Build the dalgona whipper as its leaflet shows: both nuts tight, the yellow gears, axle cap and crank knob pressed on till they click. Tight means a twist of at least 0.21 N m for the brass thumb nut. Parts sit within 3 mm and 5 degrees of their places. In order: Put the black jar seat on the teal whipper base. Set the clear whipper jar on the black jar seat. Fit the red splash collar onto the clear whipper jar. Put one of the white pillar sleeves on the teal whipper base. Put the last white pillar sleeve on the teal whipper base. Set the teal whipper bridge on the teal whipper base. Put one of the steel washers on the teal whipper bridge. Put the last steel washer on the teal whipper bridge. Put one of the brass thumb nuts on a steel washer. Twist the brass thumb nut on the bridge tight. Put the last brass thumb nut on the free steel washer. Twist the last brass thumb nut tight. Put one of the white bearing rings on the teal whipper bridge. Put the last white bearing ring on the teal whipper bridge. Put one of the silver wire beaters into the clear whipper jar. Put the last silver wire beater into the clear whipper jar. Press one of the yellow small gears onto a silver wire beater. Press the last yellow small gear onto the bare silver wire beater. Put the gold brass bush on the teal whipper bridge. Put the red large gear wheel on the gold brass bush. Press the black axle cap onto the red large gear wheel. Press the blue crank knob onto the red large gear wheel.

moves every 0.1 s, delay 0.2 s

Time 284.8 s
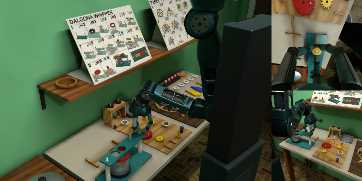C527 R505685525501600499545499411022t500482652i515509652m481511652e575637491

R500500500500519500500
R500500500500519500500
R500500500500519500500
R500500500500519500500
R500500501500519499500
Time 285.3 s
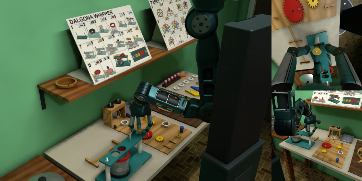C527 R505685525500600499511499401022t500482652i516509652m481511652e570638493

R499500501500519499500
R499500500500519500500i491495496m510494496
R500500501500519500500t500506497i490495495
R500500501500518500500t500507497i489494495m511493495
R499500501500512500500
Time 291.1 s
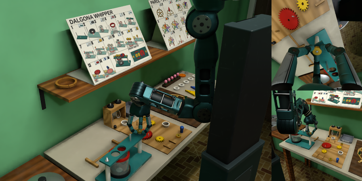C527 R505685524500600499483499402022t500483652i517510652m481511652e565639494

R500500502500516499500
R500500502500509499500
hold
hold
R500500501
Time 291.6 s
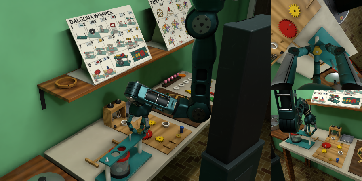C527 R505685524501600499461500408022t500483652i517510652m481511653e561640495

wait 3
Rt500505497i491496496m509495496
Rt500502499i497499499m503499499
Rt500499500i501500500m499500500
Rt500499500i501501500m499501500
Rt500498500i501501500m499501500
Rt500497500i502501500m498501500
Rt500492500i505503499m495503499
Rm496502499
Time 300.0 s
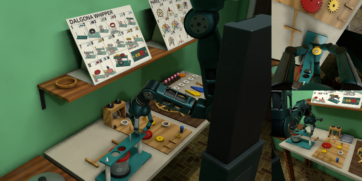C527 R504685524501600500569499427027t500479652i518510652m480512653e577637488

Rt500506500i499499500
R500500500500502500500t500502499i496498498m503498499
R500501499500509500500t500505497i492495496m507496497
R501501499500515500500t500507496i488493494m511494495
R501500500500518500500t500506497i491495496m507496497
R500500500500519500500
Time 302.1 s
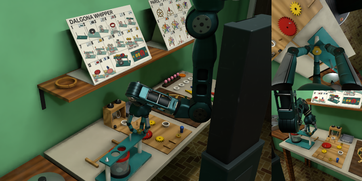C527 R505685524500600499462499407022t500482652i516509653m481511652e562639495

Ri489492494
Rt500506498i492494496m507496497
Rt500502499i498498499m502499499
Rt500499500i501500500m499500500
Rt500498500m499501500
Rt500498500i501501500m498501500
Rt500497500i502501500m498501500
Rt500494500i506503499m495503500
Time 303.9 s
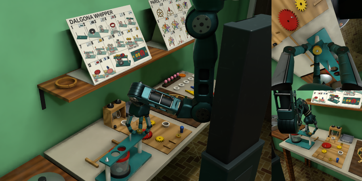C527 R504685524501600499497499400037t500473652i523514652m477513652e567639494

R501500501500467500500
R500500501500467501500
R500500500500467501500
R501499500500470501500
R501499500500482501500
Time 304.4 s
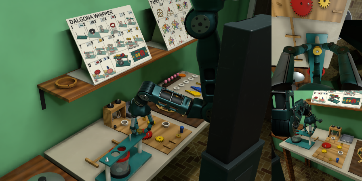C527 R504685525501600500556499417037t500473652i523514652m477513652e576637490

hold
hold
Rt500503500i497498500m503498500
Rt500505500i496498500m504498500
Rt500505500i496498500m504498500
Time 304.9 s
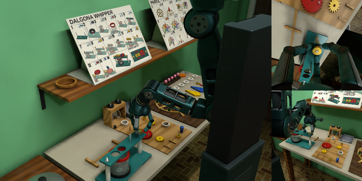C527 R504685525501600500569500427036t500474652i523513652m477513652e577636488

Rt500505500i496498500m504498500
Rt500505500i496498500m504498500
Rt500505500i496498500m501500500
Rt500501500i496497500
Rt500503499i496498498m505497498
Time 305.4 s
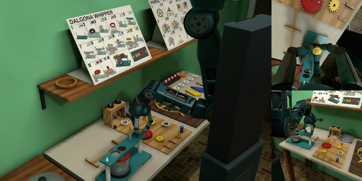C527 R504685525501600500569500427024t500481653i517510653m481511653e577636488

Rt500506497i493496496m510494496
Ri493496496
R500500500500502499500
R500500500500509499500m509495496
R500501500500515500500
R500500501500518500500i493496496
R500500501500519500500i492496496
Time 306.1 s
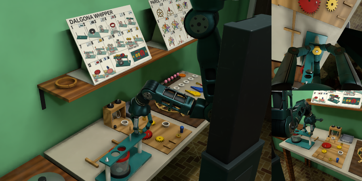C527 R504685525501600500559499419022t500482652i517510652m482510653e576637489

R500500501500520500500t500506497i492496496m510494495
R500500501500519500500t500507497i491495496m511494495
R500500501500519499500
R501500501500519499500t500507497i490495495m512493494
R501500501501519500500i490495495
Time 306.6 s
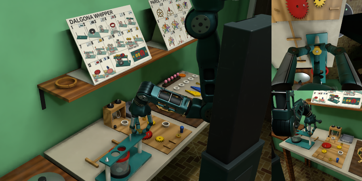C527 R504685525501600499527499404022t500483652i517510652m482510653e572638492

R500500501500519500500i490495495
R500500501500519499500i490495495
R500500501500519499500
R501500501500519500500
R501500501500519500500
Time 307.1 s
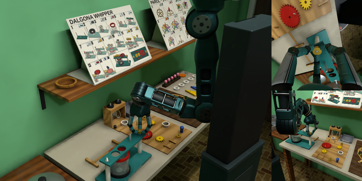C527 R505685524501600499491499400022t500483652i516510652m482510652e567639494

R501500501500519499500
R501500501500517499500
R501500502500510500500
Ri490495495
Ri489495495
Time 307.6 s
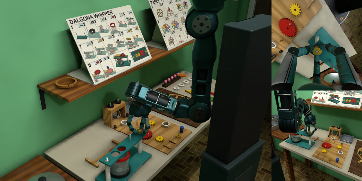C527 R505685524500600499462500408022t500483652i517510652m482510652e562639495

Ri489495495
R500500501500500500500i489496495
Ri489496495
Ri489496495
Ri489496495
Rt500505497i491497496m510495495
Rt500502499i497499499m504498499
Rt500499500i501500500m499500500
Rt500499500
Rt500498500i501501500m499501500
Rt500498500i502501500m498501500
Rt500494500i504502499m496502499
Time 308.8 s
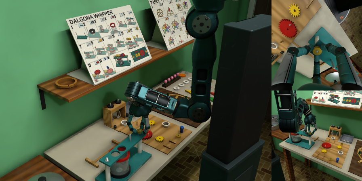C527 R505685525500600500461500408026t500481652i519511652m480512653e562639495

Rt500493501i505503500m496502500
Ri503502501m498501500
Rt500497500
R500500500500499500500
R499500499499493499500
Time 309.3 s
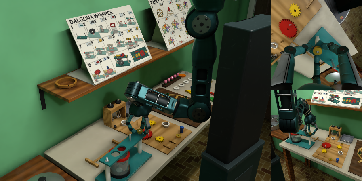C527 R505685525500600500461500408037t500474653i523513653m477514653e562639495

R498500498499485499500
R498500499500476500500
R499500499500470501500
R500500499500467501500
R501500500500466500500
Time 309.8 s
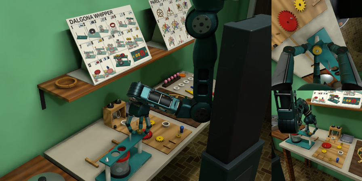C527 R504685524501600499494499400037t500473652i523513653m477514653e566639494

R501500500500467500500
R500500500500467501500
R499500501500467501500
R500500501500468501500
R500500501501480501500
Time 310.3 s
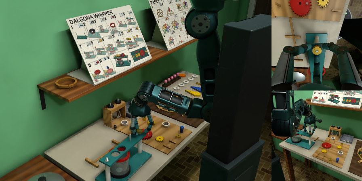C527 R504685524502600499554499416037t500473652i523513653m477514653e575637490

R500499500501493501500
R500500500500499500500
Rt500502501i497498500m502499500
Rt500504501i495497500m505497500
Rt500505500i494497499
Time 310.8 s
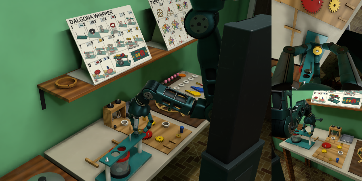C527 R504685525501600500569500427036t500474652i523513653m477513653e577637488

Rt500506500i494497500m505497500
Rt500506500i497498500m505497500
Rt500506500i500500499m501500500
Rt500506499i500500499
R500500500t500503498i493496497m506497497
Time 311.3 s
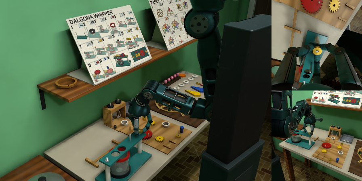C527 R504685524501600500568500427024t500481653i518511653m482511653e577637488

Rt500506496i488493495m511494495
Rt500508495i485491493m514492493
Ri486492494m513493494
R500499500500507500500
R500499500500515500500i487493494
R500499500500518500500i487493494
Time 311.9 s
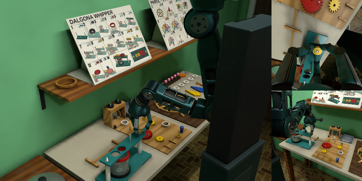C527 R504686524501600500567499426022t500483652i517510653m483510653e577637489

R501499500500519500500
R501499500500519500500
R501499500500519500500t500507497i488494495m511495495
R501499500500519500500i488494495
R501499500500519500500i488494495m511495495
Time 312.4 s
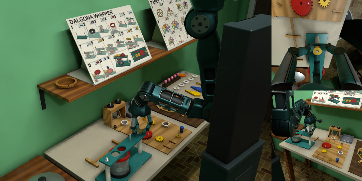C527 R504685525501600500539499408022t500483652i517510653m483510653e574638492

R501499500500519500500m511495495
R501499500500519499500
R501499500500519499500
R500499500500519500500i488494494m512494495
R500500500500519500500
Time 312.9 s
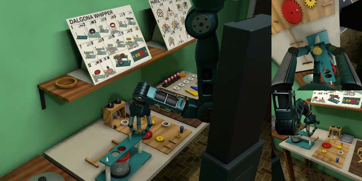C527 R504685525501600499503499400022t500482652i517510653m483510653e568639494

R500500500500519500500
R500500500500519500500t500506498i490495496m510496496
R500500500500518499500m510496496
R500500500500512499500m510496496
Ri489495495m510496496
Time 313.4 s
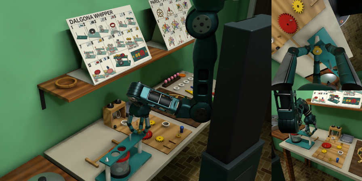C527 R505685524500600499468499405022t500482652i517510653m483510653e562639495

Ri489495495m510496496
Ri489495495m510496496
Rt500504498i491496496m508497496
Rt500502500i497498499m503499499
Rt500499500i501500500m499500500
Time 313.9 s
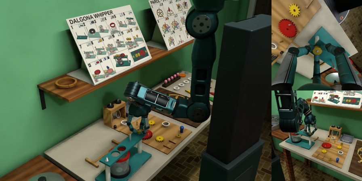C527 R505685525501600499461500408024t500481653i519511654m482511653e561640495

Rt500499500
Rt500498500i501501500m499501500
Rt500498500i502501500m498501500
Rt500495500i504502500m496503500
Rt500493499i505503499m495503499
Ri503502499m497502499
Rt500497500
R500500500500499500500
R500500500500493500500
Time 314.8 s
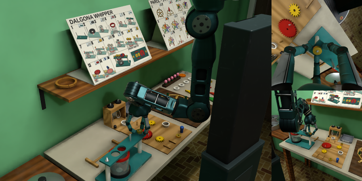C527 R505686524501600499461500408037t500473652i523513653m477513652e561640495

R500500499500485500500
R500500499500476501500
R500500499500469501500
R500499499500467500500
R500499500500467500500
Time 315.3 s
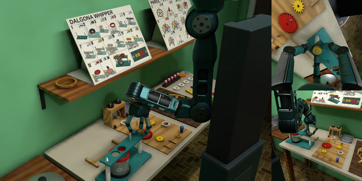C527 R504686524501600499488499401038t500473653i524514653m477513652e567639494

R501500500500467500500
R501500500500467501500
R500500500500467501500
R500499501500468501500
R500499501500479501500
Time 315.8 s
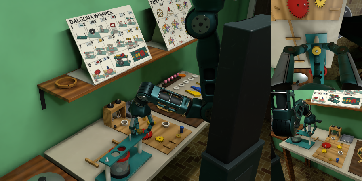C527 R504685524501600500549499413038t500473653i524514653m477513652e576637490

hold
hold
Rt500502500i498499500m501499500
Rt500505500i495497500m504498500
Rt500505500
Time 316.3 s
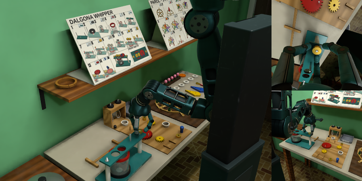C527 R504685524501600500569499427038t500473653i524514653m477513652e577636488

Rt500505500i495497500m504498500
Rt500505500i495497500m504498500
Rt500505500i495497500m504498500
Rt500503500i499500499m501499500
Rt500503498i495497497m504498498
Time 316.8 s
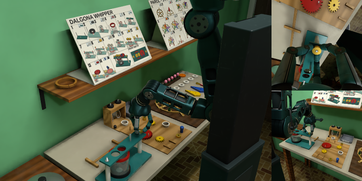C527 R504685524501600500569500427025t500480653i518510653m481511653e578636488

Rt500506497i490495495m508495496
Rt500507496i489494495m510495495
R500500500500501500500t500506497i491495496m507496496
R500500499500507500500m507496497
R500500499500514499500
R500500500500518499500
